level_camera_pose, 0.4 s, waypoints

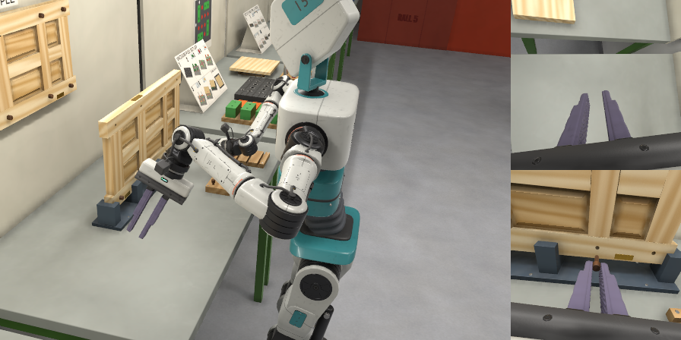R -221 866 1837, -93 30 22, 25 5 97, 13. L -244 725 1096, -45 87 -18, -89 -42 19, 23. Base. Camera 939, 3 45 89, 100 -6 0
R445716709407530522525505597013 L439681524455587482411458519023 B500500500

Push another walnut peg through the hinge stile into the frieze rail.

R443716710406526523524500597000
